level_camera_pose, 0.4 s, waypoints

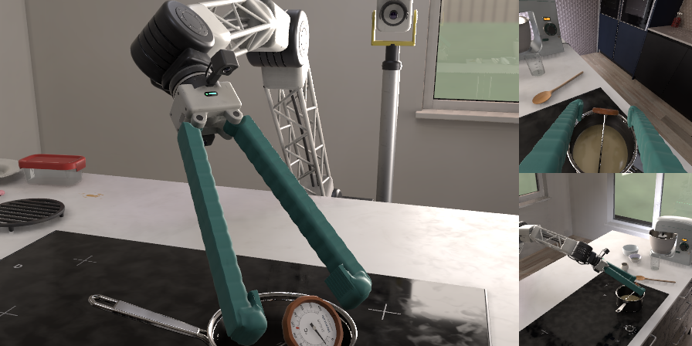R 45 303 559, 41 64 -65, -84 0 -54, 114. Camera 443, 0 27 96, 100 0 0
R511576390541564435416500446114

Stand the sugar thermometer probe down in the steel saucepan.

R504558401541564435416500446130
